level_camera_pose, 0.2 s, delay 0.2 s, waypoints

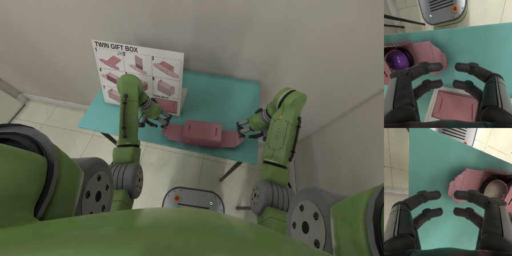R 242 648 304, -28 96 0, -96 -28 -5, 21, tips 18 -19 129, 18 18 128, -18 17 128, -18 -18 129. L -143 648 354, 27 96 -6, -91 28 29, 20, tips 18 19 129, 18 -17 128, -18 -17 128, -18 17 128. Base. Camera 1515, 0 89 46, 100 0 0
R561662326472596500404472495021t500500500i500500500m500500500r500500500 L464662338527596494409528529020t500500500i500500500m500500500r500500500 B500500500

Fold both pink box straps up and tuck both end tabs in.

R558672326467594504407466512017t500500501i500502502m500500502r500500502 L467672338533594495407533513013t500500499i500500502m500501502r500499502
